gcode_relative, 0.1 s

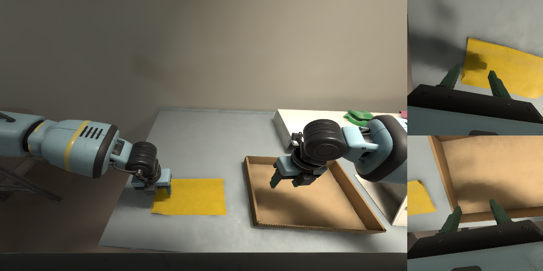R 379 -262 130, 0 0 -100, 5 -100 0, 64. L 388 163 47, 0 1 -100, 5 -100 -1, 63. Base. Head 0 46. Camera 164 0 573, 70 0 -72, 0 -100 0

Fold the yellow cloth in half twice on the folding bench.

T1 G91 G1 X0.0 Y-0.7 Z0.2 A0.0 B0.0 C-0.3 S64.5
T2 G91 G1 X0.6 Y0.3 Z0.0 A0.0 B0.0 C-0.3 S63.3
